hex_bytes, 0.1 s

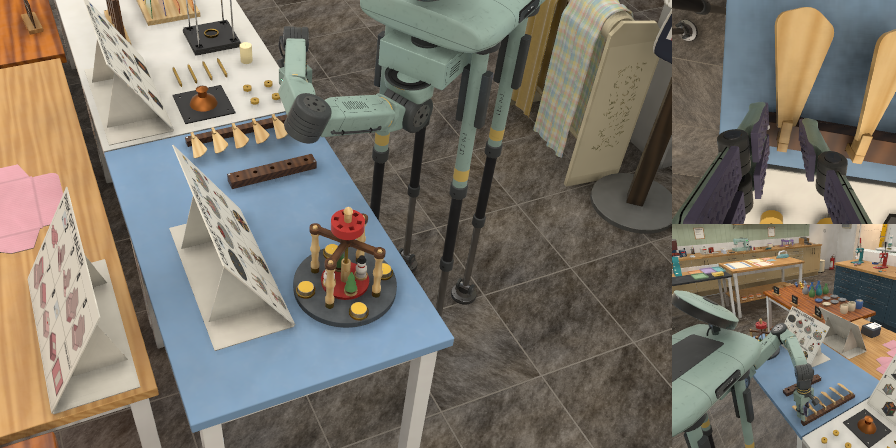R -90 1381 1912, -3 100 4, -84 0 -54, 23. Base. Camera 1430, 2 70 72, 100 -2 0

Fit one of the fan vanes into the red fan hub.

800800800800800800EED800800800
